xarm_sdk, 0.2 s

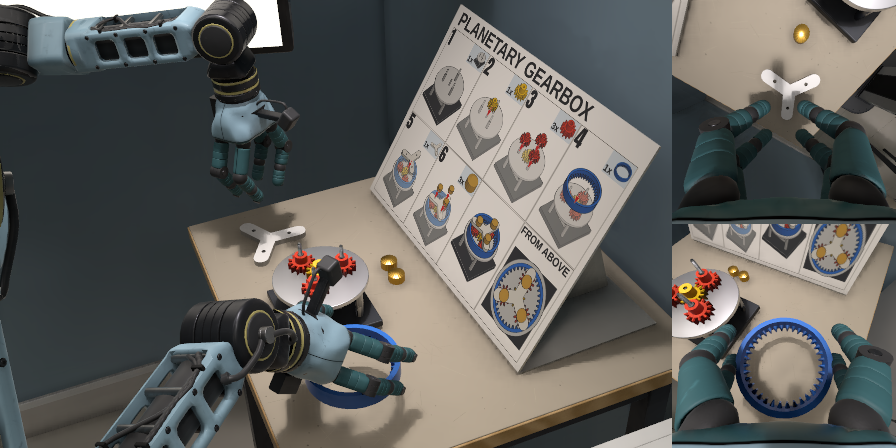R 417 -127 72, 70 28 -66, 38 -93 0, 99, tips 19 -58 131, 19 58 131, -19 60 131, -19 -61 130. L 443 207 92, 3 -7 -100, -89 -45 0, 27, tips 19 21 131, 19 -22 131, -19 -22 131, -19 22 131. Base. Camera 116 -762 763, 33 73 -59, 89 -46 -7
right.set_servo_cartesian([417.4, -127.2, 72.3, -179.9, -48.8, 22.0])
right.set_gripper_position(757)
right.move_thumb(18.6, -58.1, 131.4)
right.move_index(18.6, 57.6, 131.1)
right.move_middle(-18.6, 60.2, 130.6)
right.move_ring(-18.6, -60.5, 130.5)
left.set_servo_cartesian([443.4, 207.5, 92.4, 180.0, -4.3, -63.0])
left.set_gripper_position(206)
left.move_thumb(18.6, 21.4, 131.1)
left.move_index(18.6, -21.9, 131.0)
left.move_middle(-18.6, -21.5, 131.0)
left.move_ring(-18.6, 21.6, 131.2)
base.move(0.0, 0.0, 0.0)

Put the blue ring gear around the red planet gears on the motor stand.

right.set_servo_cartesian([423.0, -118.8, 102.3, -179.3, -48.9, 23.6])
right.set_gripper_position(760)
right.move_thumb(18.6, -58.3, 131.3)
right.move_index(18.6, 58.0, 131.0)
right.move_middle(-18.6, 51.1, 132.5)
right.move_ring(-18.6, -50.5, 133.5)
left.set_servo_cartesian([443.4, 207.7, 92.3, 180.0, -4.3, -63.0])
left.set_gripper_position(203)
left.move_index(18.6, -21.9, 130.9)
left.move_middle(-18.6, -21.2, 130.3)
left.move_ring(-18.6, 21.0, 130.4)
base.move(-0.1, 0.2, 0.0)
